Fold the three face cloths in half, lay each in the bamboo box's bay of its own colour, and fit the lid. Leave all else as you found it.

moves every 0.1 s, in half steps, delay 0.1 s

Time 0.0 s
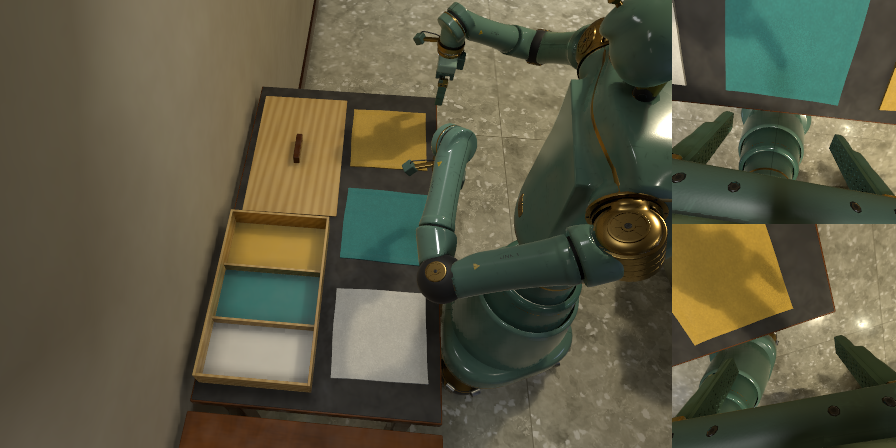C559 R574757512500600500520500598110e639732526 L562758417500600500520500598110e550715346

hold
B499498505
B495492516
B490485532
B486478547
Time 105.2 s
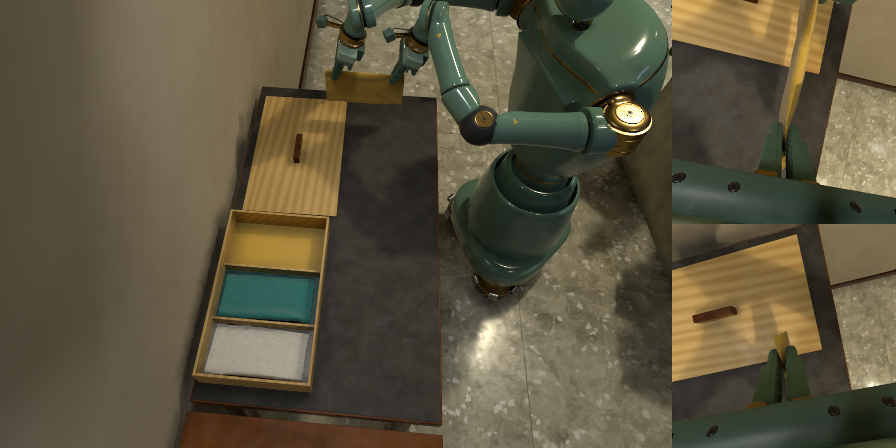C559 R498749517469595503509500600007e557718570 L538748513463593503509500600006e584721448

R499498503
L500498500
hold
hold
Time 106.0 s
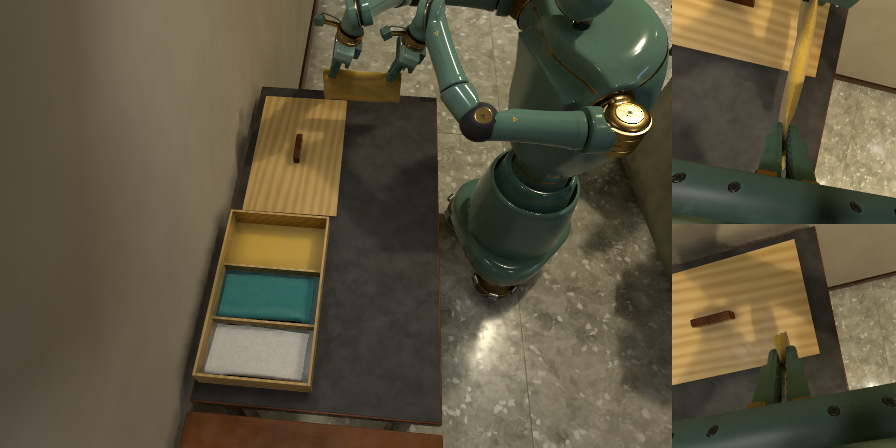C559 R498749517469595503509500600007e557718570 L537748514463593503509500600006e584721449

B504504500
B505506500
B506507500
B508508500
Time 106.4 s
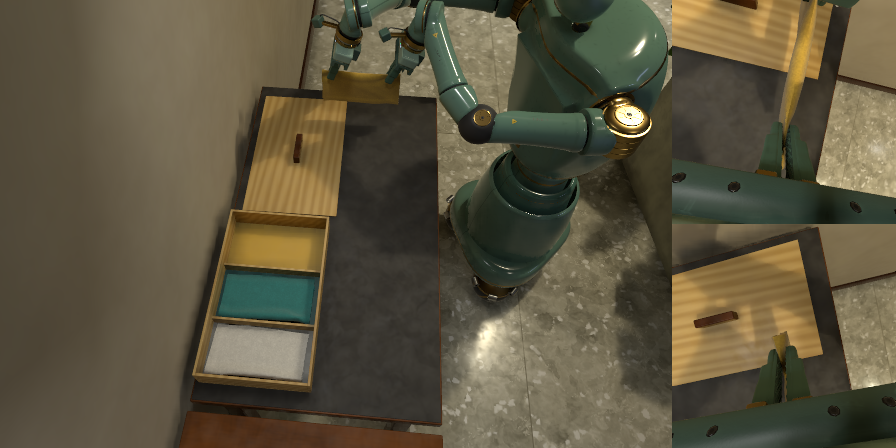C559 R496749514469595503509500600007e555718568 L536748511463593503509500600006e583721446

B509510500
B510512500
B511513500
B513514500
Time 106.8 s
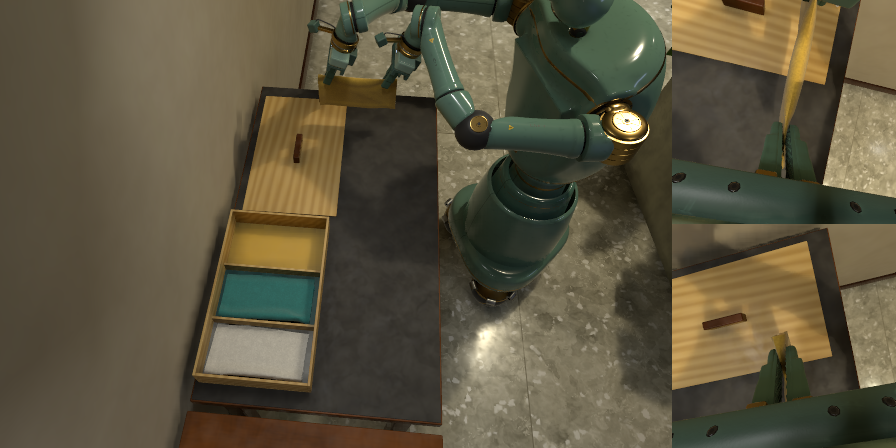C559 R493749510469595503509500600007e552718562 L533748506463593503509500600006e580721440

B514515500
B514517500
B515518500
B517519500
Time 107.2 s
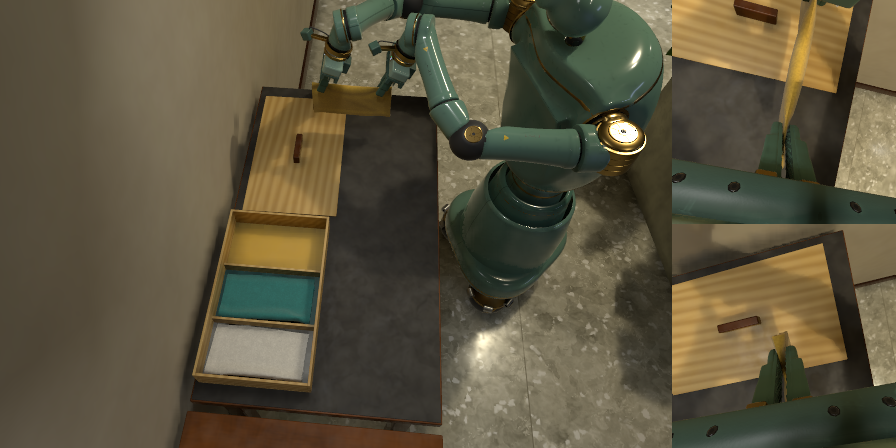C559 R489749502469595503509500600007e548718554 L529749498463593503509500600006e575721432

B518520500
B518521500
B519521500
B519522500
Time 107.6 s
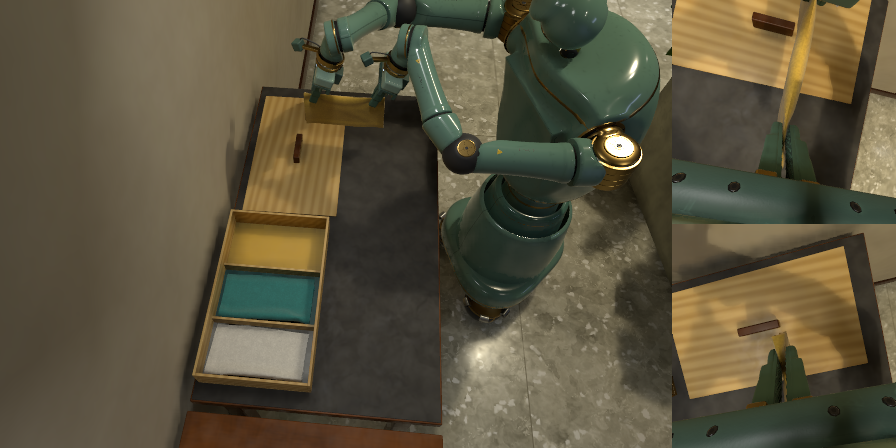C559 R484749491469595503509500600007e542718543 L523749488463593503509500600006e570721422

B520523500
B521523500
B521524500
B521524500
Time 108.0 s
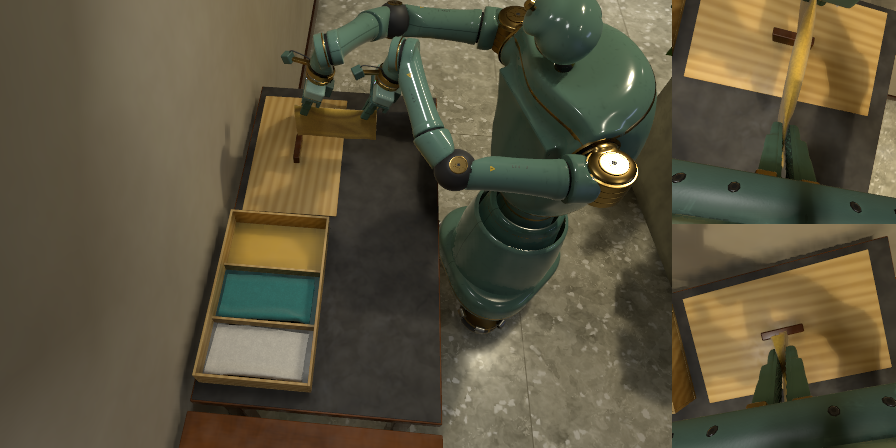C559 R477749480469595503509500600007e536718532 L517748476463593503509500600006e563721410

B521524499
B522525500
B522525500
B522525500
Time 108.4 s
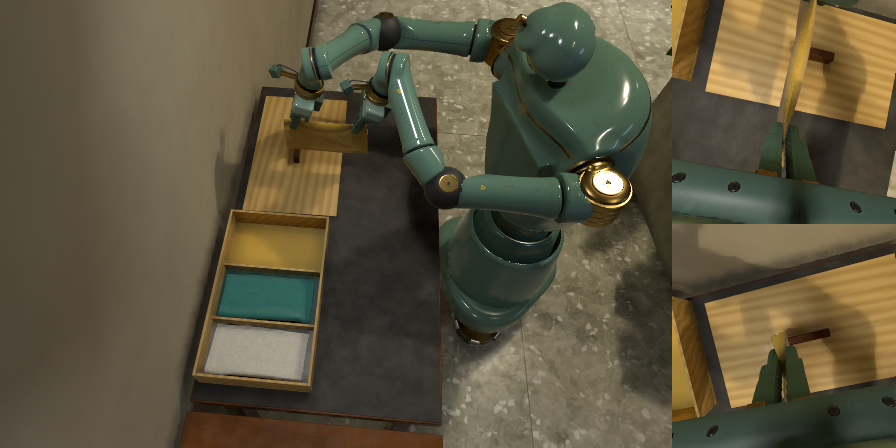C559 R471749468469595503509500600007e529718519 L511748464463593503509500600006e557721398

B521525500
L503498501 B521524500
B521524500
B521524500
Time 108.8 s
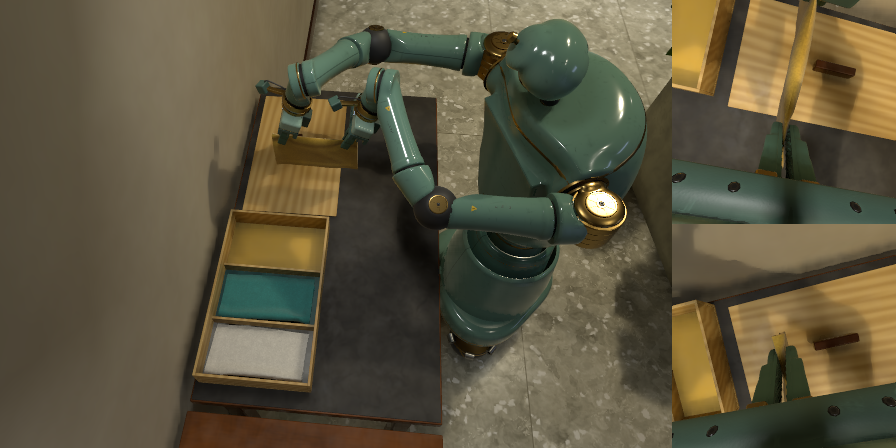C559 R465748455469595503509500600007e523718507 L504748452463593504509500600006e550721385

B521523500
B520522500
B519522500
B518521500
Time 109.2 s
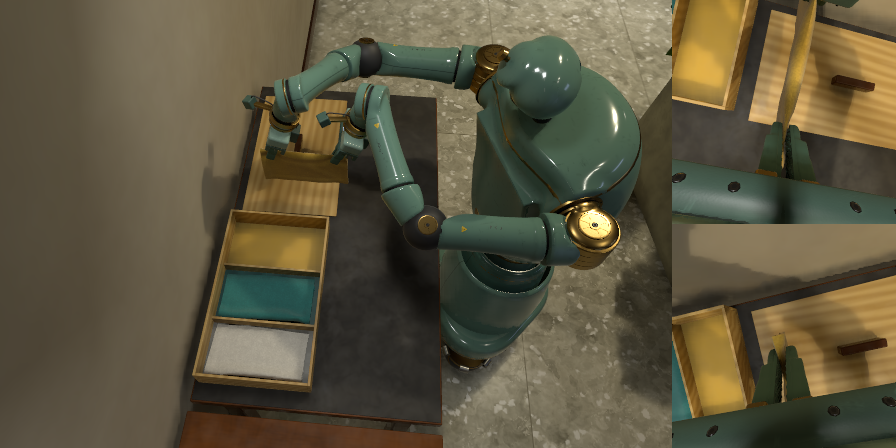C559 R458749444469595503509500600007e517718495 L498749440463593504509500600006e544721374

B518520500
B517520500
B516519500
B515517500
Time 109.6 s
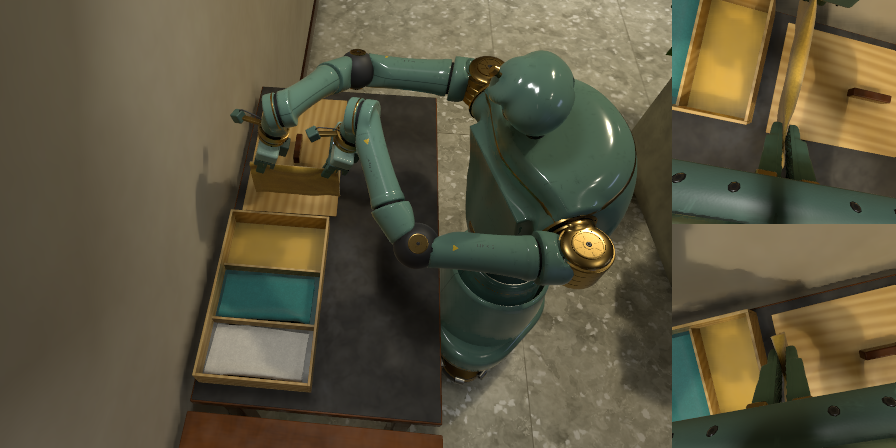C559 R452749432469595503509500600007e512718485 L492749429463593504509500600006e539721364

B515516500
B514515499
B512514499
B511512500
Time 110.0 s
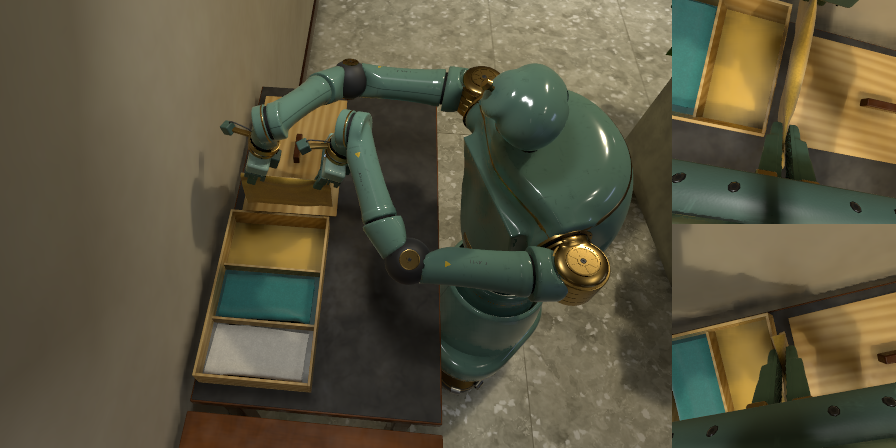C559 R448749426469595503509500600007e508718478 L488749422463593504509500600006e535721356

B510511500
B508510500
B507508500
B506507500
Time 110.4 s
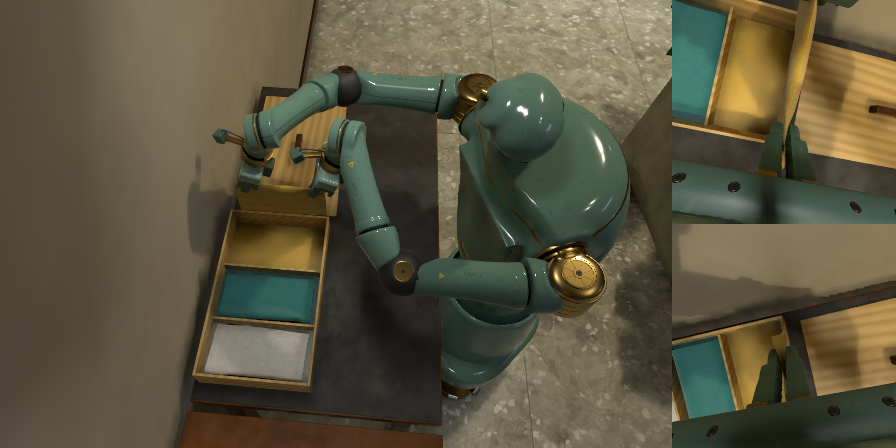C559 R446749420469595503509500600007e505718473 L485749417463593504509500600006e532721351

B505505500
B503504500
hold
hold
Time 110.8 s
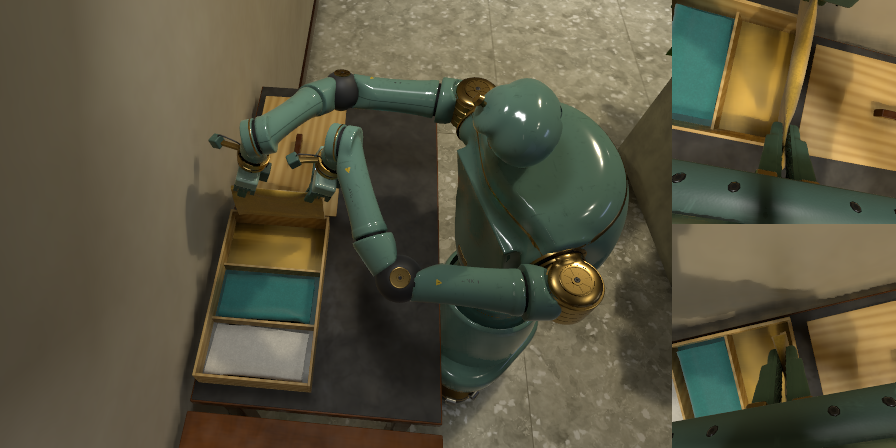C559 R444749418469595503509500600007e504718471 L484749414463593504509500600006e531721349

hold
hold
hold
hold
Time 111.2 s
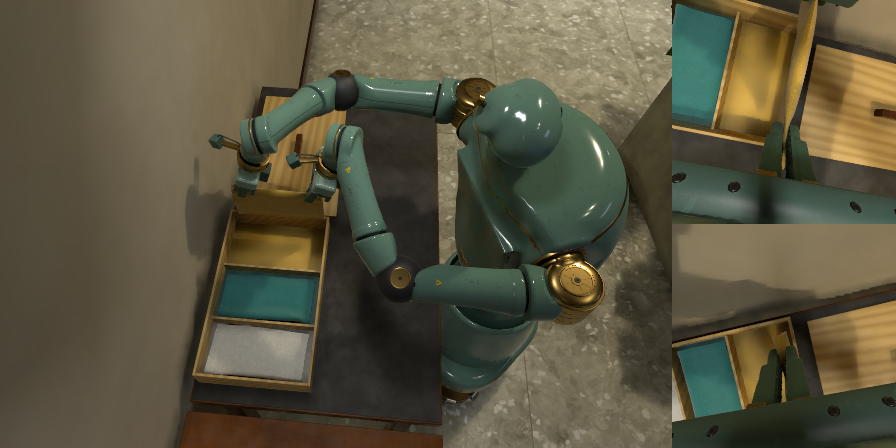C559 R444749418469595503509500600007e504718471 L484748414463593504509500600006e531721349

hold
hold
hold
hold
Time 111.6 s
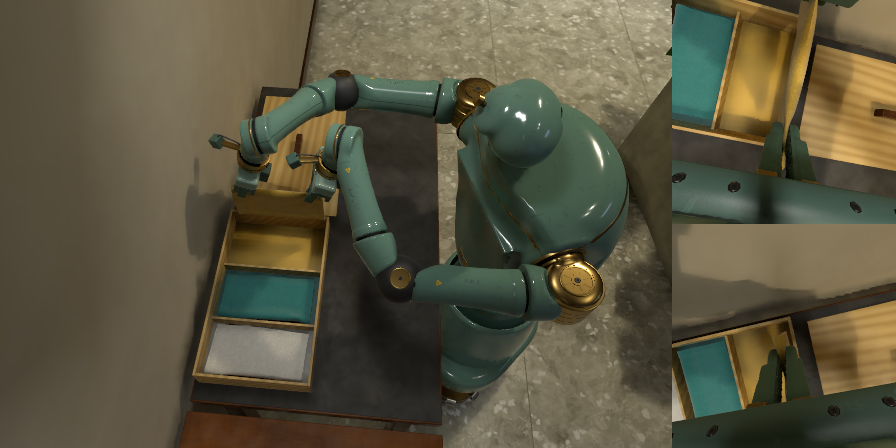C559 R444749418469595503509500600007e504718471 L484748414463593504509500600006e531721349

hold
hold
hold
hold
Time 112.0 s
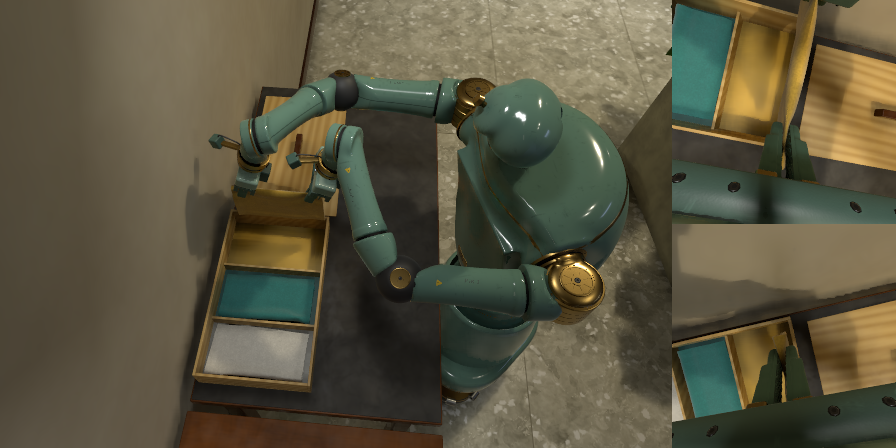C559 R444749418469595503509500600007e504718471 L484748414463593504509500600006e531721349

hold
hold
hold
hold
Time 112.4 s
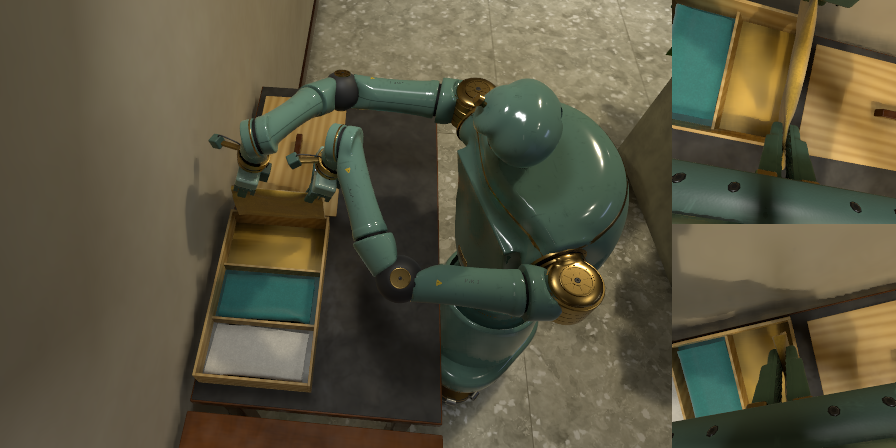C559 R444749418469595503509500600007e504718471 L484748414463593504509500600006e531721349

hold
hold
hold
hold
hold
